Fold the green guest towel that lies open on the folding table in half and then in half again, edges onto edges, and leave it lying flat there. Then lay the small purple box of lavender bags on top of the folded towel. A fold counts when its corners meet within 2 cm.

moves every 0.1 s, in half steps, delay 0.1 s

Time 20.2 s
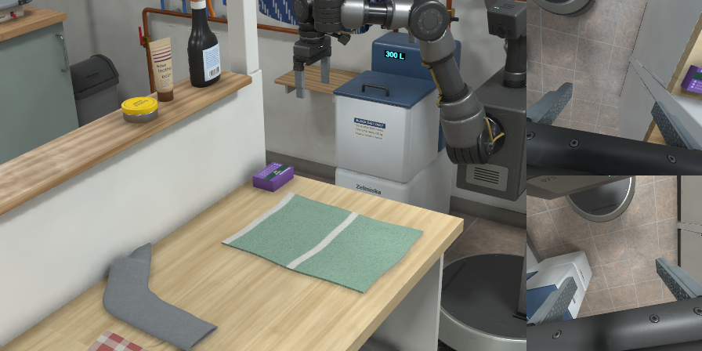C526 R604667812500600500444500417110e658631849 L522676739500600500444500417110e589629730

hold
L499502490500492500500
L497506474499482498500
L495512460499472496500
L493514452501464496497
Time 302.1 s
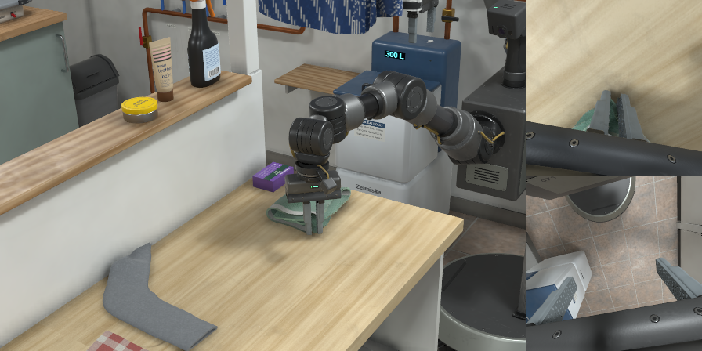C526 R604667812500600500444500417110e658631849 L516714623501600495401500488013e568661683

L505458503500492500503
L509450510500482500500
L513458519500472500512
L518472526500466500500
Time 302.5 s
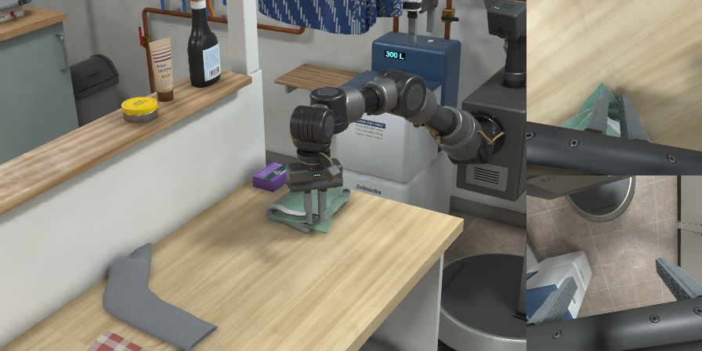C526 R604667812500600500444500417110e658631849 L517707624501600495402500479022e568660684

L520482534499466498509
L521486540499466498500
L522488542498466499509
L522490544498464499500
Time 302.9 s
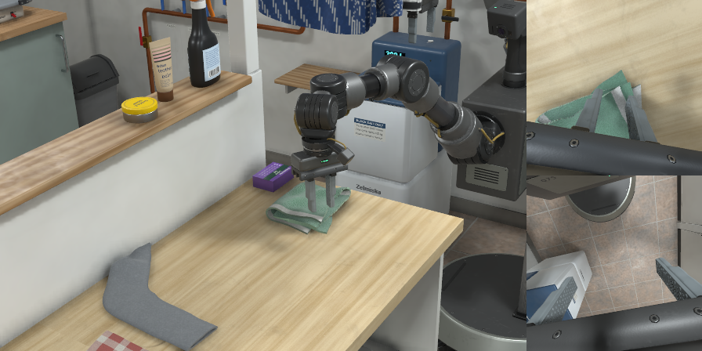C526 R604667812500600500444500417110e657631849 L521703632503600495410500456040e570653690

L522492542499466498506
L518494536500470500500
L514496529500476500500
L509496516
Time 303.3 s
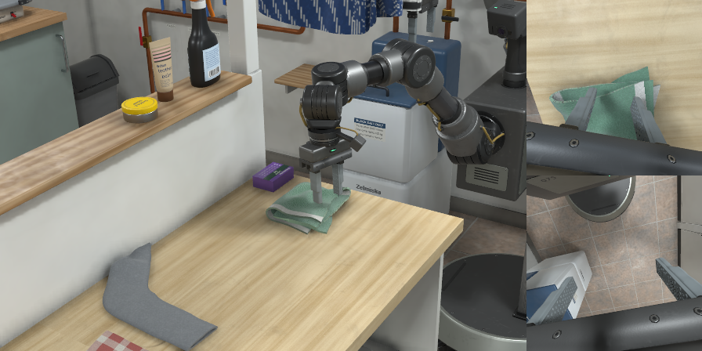C526 R604667812500600500444500417110e657631849 L524702640504600495423500436048e574646695

hold
hold
hold
hold
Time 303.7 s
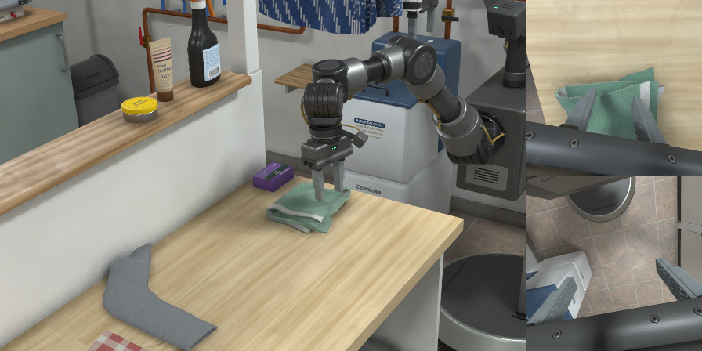C526 R604667812500600500444500417110e657631849 L525702641504600495425500434048e575645697

L495500489499512498497
L490502478498524499495
L486504471498534499500
L485504469498538501500
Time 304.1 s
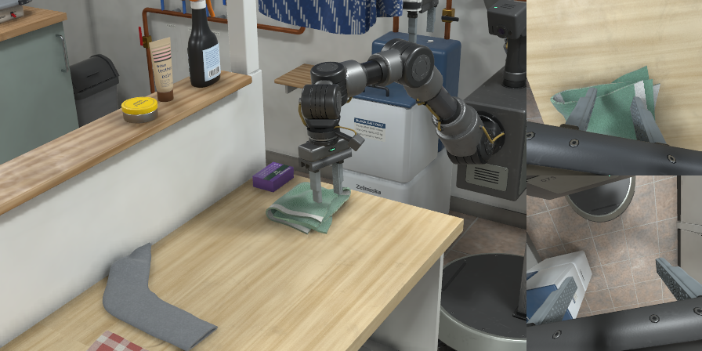C526 R603667812500600500444500417110e658631849 L523702637505600493416500446043e573647695

L485504469498538501500
L485504469498538501495
L483504469498538499500
L483504469498538499500
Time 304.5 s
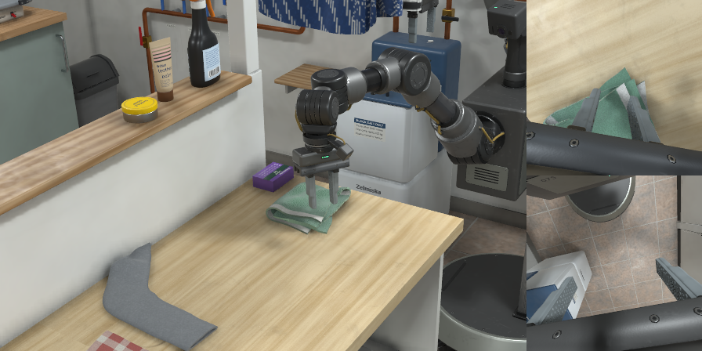C526 R604667812500600500444500417110e658631849 L521703632503600492405500468038e571650693

L483510469498538501500
L486516471498536501500
L489530474498536501500
L488540480501532502500
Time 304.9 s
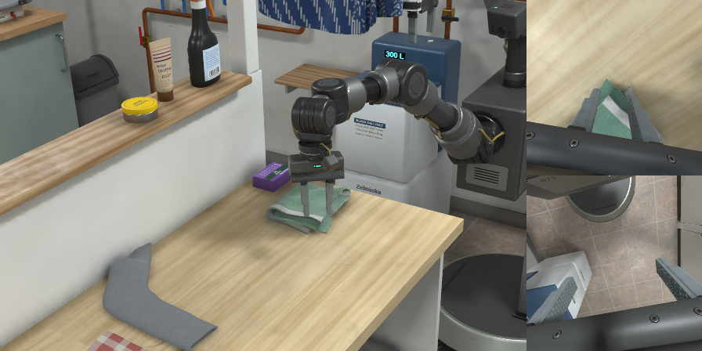C526 R604667812500600500444500417110e658631849 L517707625501599489400501498038e569655687

L493544489501522502500
L497540497
L500524500
hold
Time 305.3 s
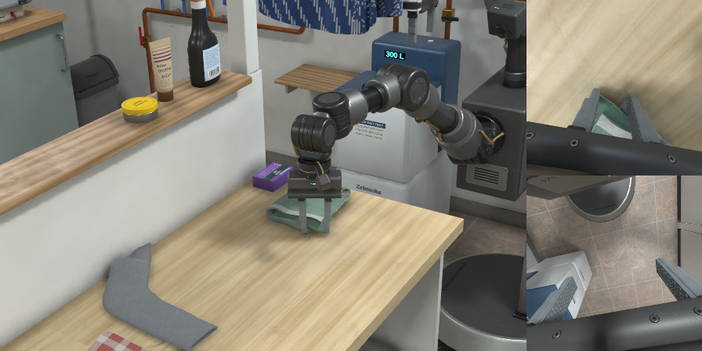C526 R604667812500600500444500417110e658631849 L516714623499599490400500507038e570656685

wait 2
L500504500
L500506500500500500497
L498504499501508502500
L495504497500518500500
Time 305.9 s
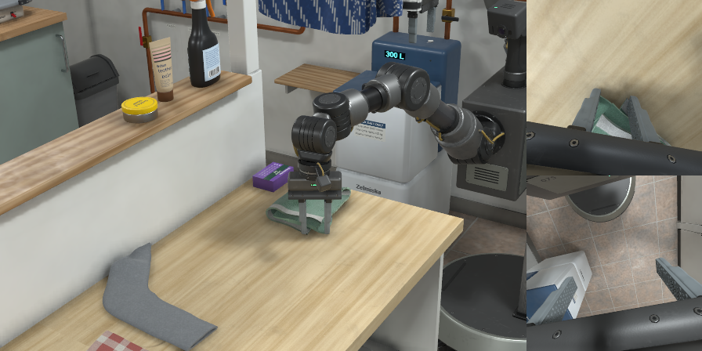C526 R604667812500600500444500417110e658631849 L516714623499599489400500508038e570656685

L495504495500524500500
L494504493500524500497
L494504493500526500500
L495504495500526500500
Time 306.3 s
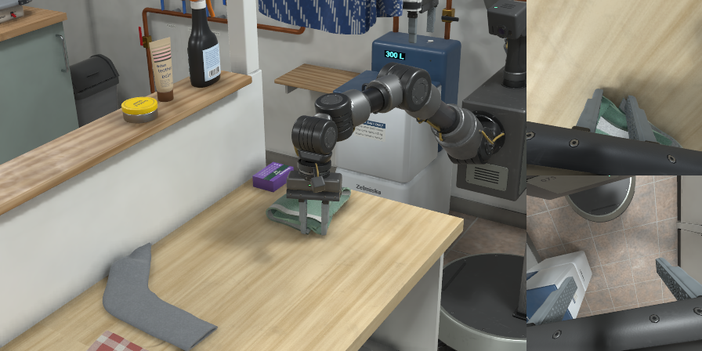C526 R604667812500600500444500417110e658631849 L515714623497599490402499522032e570657684

L495504495500528500500
L495504495500528500500
L495504495500528500500
L495504495500526500500
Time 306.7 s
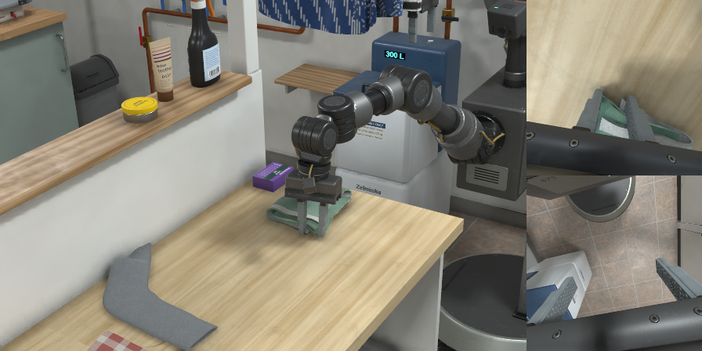C526 R604667812500600500444500417110e658631849 L514714622495599491409499542032e571657683

L497504497500518500500
hold
L499504498
hold
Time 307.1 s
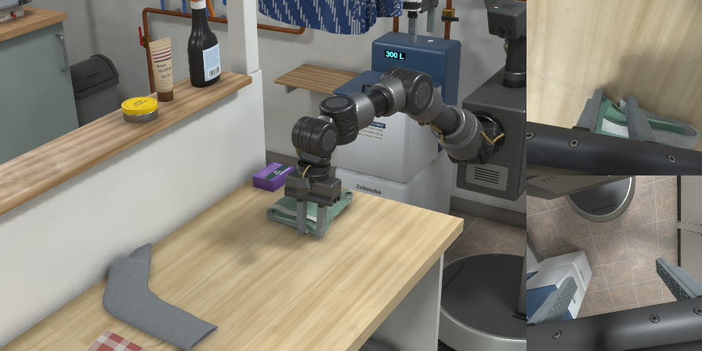C526 R604667812500600500444500417110e658631849 L514714621494599491414499552032e571658682

hold
L501506498500496500497
L503506495500492500493
L505506495502490499500
L505506495502488499496
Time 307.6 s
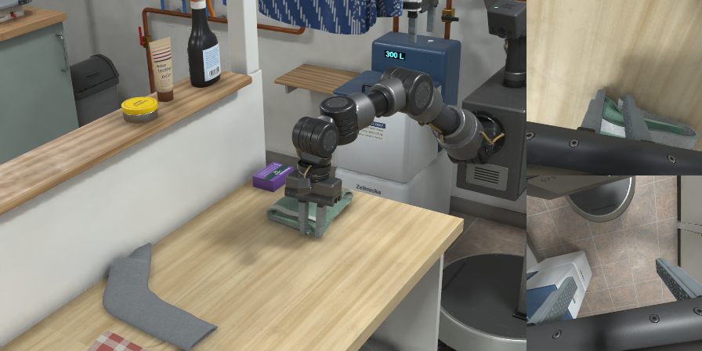C526 R604667812500600500444500417110e658631849 L514714621494599492412499548025e571658682

L505506496500486500500
L505506496499484498496
L507506496499482498500
L507506496500482500496
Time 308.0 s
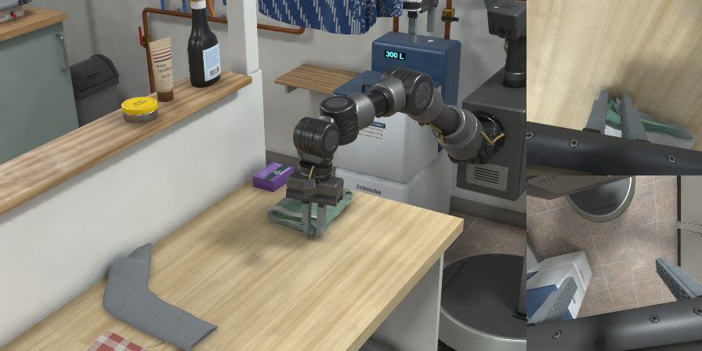C526 R604667812500600500444500417110e658631849 L515714620495599491408499538018e571658682

L507506496500484500500
L507506496500484500495
L505506495500482500500
L505506495500480500497
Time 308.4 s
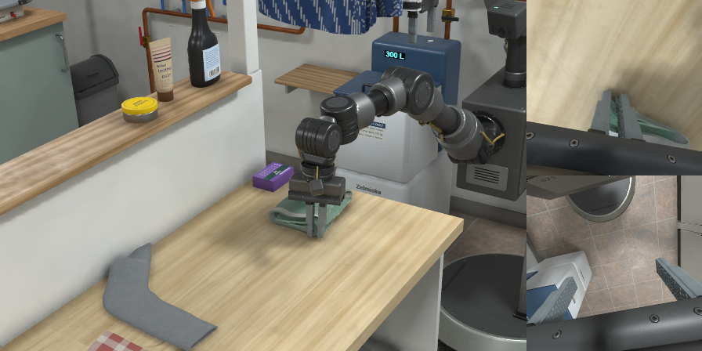C526 R604667812500600500444500417110e658631849 L516714620495599491404498529011e572658682

L507506494500478500500
L507506496500476500500
hold
L501506498499492498500
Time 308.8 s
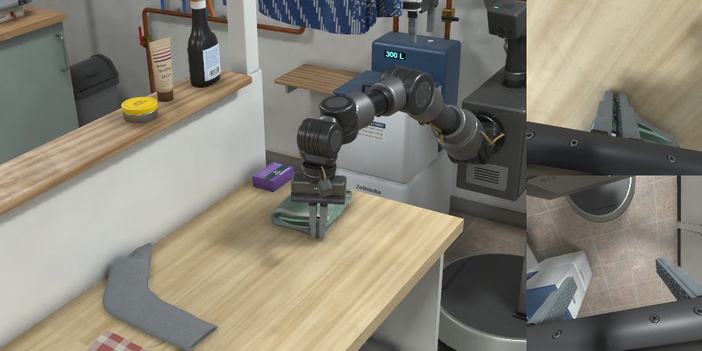C526 R604667812500600500444500417110e658631849 L517714619496599490401498514007e572658682

hold
hold
L502502499501500498500
L502500499501500496500
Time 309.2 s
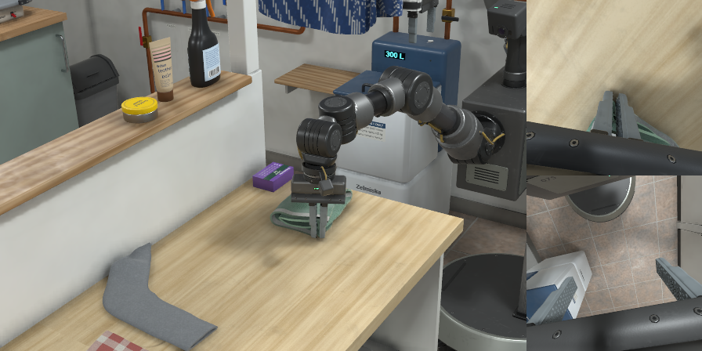C526 R604667812500600500444500417110e658631849 L518714619497599490401498512007e571658682

L499496498499500496500
L500490500499500498508
L500484500
L500478500500502500526
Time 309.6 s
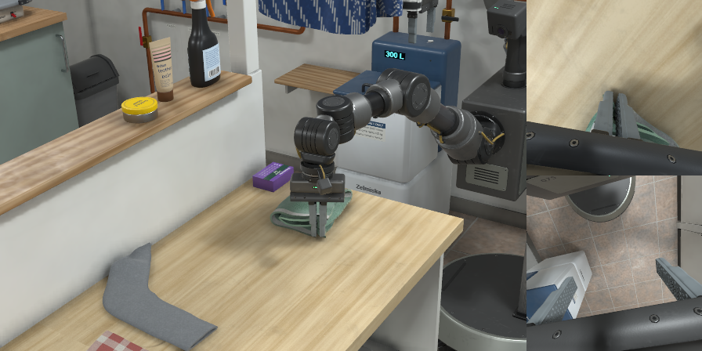C526 R604667812500600500444500417110e658631849 L518713619499600490401500512007e570659682

L503474503500510500500
L504472507500520500523
L503472510500526500500
L503476512500530500500
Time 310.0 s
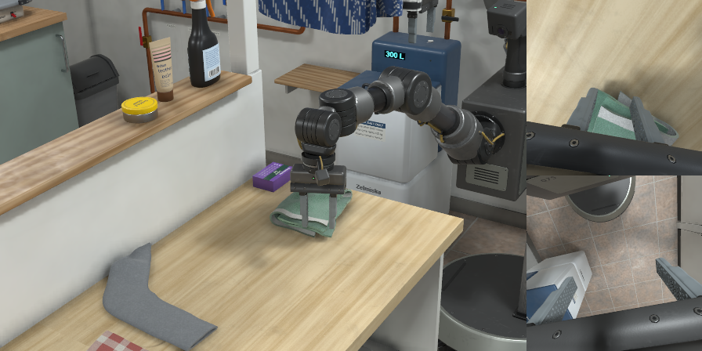C526 R604667812500600500444500417110e657631849 L518707620498600491403500524050e571657683

L502484508500520500500
L501494504500508500500
hold
hold
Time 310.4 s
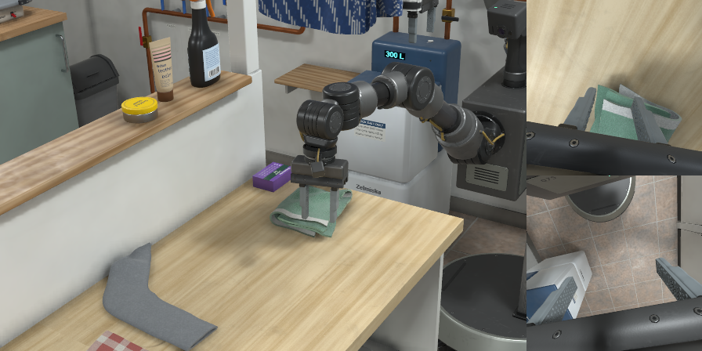C526 R604667812500600500444500417110e657631849 L518705621497600491406500533050e572656684

hold
L479504499504498505494
L458512499506498509489
L450522499508498512500
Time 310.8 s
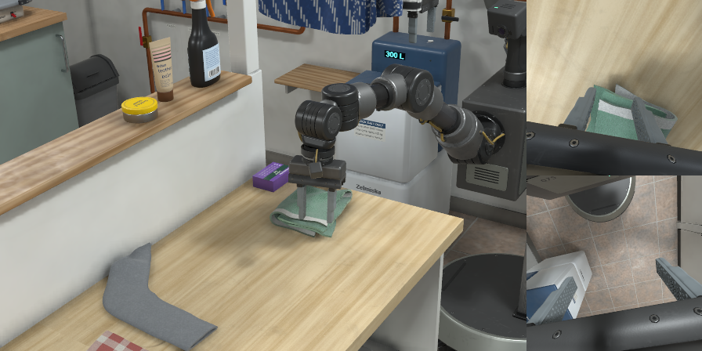C526 R604666812500600500444500417110e658631849 L514706621494600493405497532048e570659681

L454526500508498514500
L473524501509500516500e500518484
L490526501507502517500e497512490
L501524502503502512500e496510495
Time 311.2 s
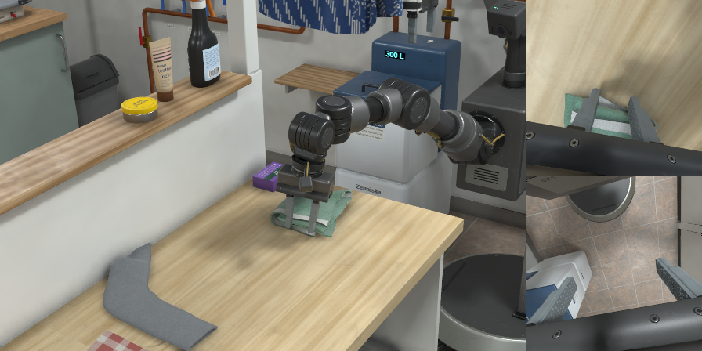C526 R604666812500600500444500417110e658631849 L508712621483599498406484532039e569664677

hold
L502502501500506500500
L501502504500514500500
L501502504500522500500e497506497
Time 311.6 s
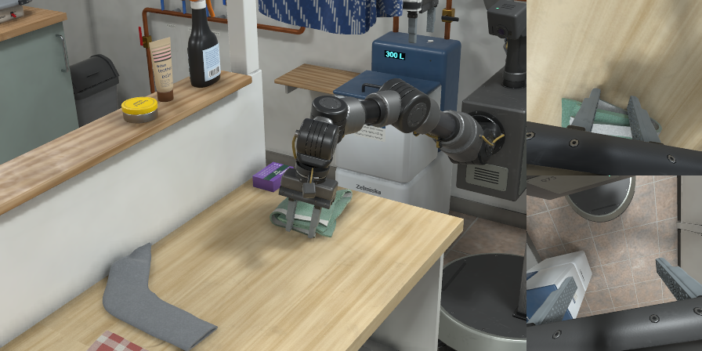C526 R604667812500600500444500417110e657631849 L508713621481598499408483534039e569665677

L501502504500526500500
L501504504500526500500e495508497
L502502506500526500500
L502502506500526500500
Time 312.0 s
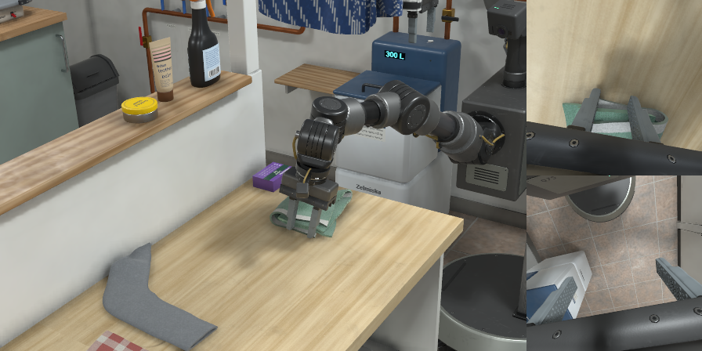C526 R604667812500600500444500417110e657631849 L508713622481598503415483550039e569666677

L502502506500526500497
L501502504500526500500
L499502504500526500500e495508497
L499502504500520500496
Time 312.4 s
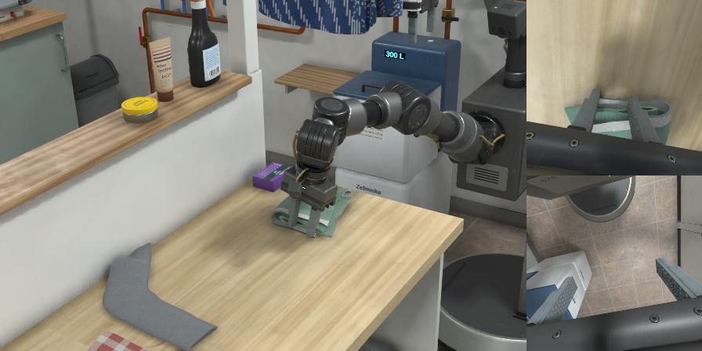C526 R604667812500600500444500417110e657631849 L509713624483598506428483567036e569666676

hold
L501500502500502500503
hold
hold
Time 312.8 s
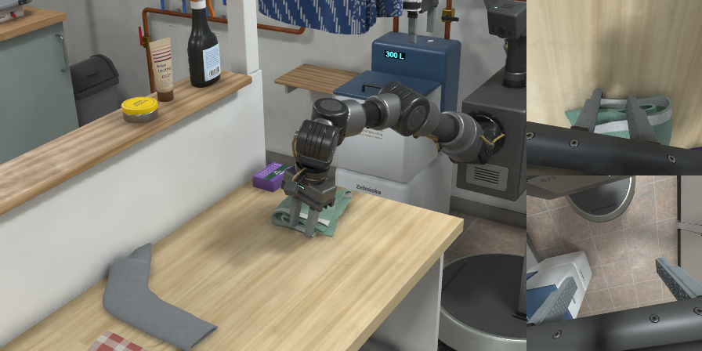C526 R604667812500600500444500417110e657631849 L509713624483598507430483570034e568666676

hold
hold
hold
L501502502502508501500
L501504504505516503503e498510492
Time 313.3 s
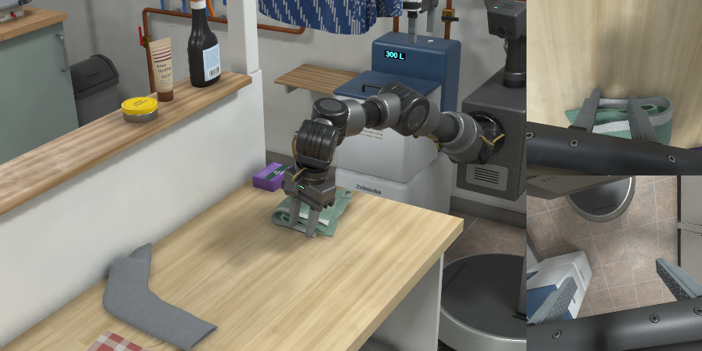C526 R604667812500600500444500417110e657631849 L509713624483598507432483571037e569666676

L501504504502518501500
L499504504500518500503
L499504504500516500500
L501504504500514500500
